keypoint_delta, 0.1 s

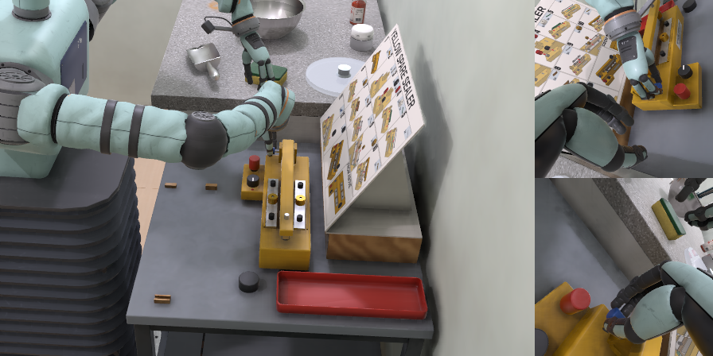R 38 879 1284, 8 100 1, -1 -1 100, 11, tips 13 27 105, 18 50 105, 3 50 105. L 2 781 1406, 0 100 0, -68 0 73, 25, tips 13 -20 104, 18 -58 105, 4 -58 105. Base. Camera 1769, 2 60 80, 100 -4 0

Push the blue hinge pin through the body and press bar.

R500500500500500511500500489t501500500i500499500m500499500 L500500500503500497497500504t500500500i500500500m500500500 B500500500
